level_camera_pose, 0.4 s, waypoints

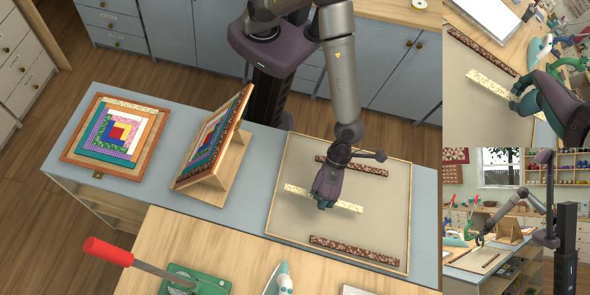R 319 935 310, 0 100 0, -30 0 -95, 17, tips 15 30 124, 23 62 125, 6 62 125, -10 41 60, -21 40 54. Base. Camera 1894, 1 89 45, 100 -1 0
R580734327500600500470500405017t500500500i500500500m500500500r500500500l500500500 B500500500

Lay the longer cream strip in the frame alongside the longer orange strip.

R564701335499600502484502401001t500506498i499496499m500498499
